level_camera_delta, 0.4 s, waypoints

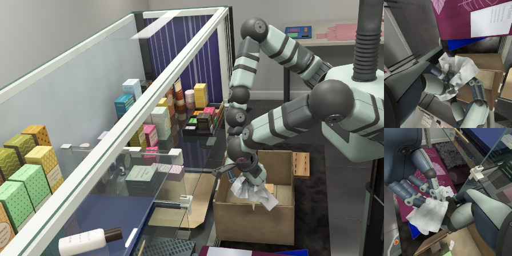R 95 743 1025, 53 79 -30, -83 43 -35, 35, tips 14 14 104, 17 62 106, 3 62 105, -11 56 101. L 95 710 996, -16 53 83, -68 -67 30, 0, tips 8 -38 103, 18 -40 105, 3 -44 108, -10 -38 102. Base. Camera 1093, -5 46 88, 99 11 0

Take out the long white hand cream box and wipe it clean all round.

R500500500500500500485t502532490i500479494m501488497r501498500 L500499500500500500500t508474486i497517491m502515491r500500500 B500500500
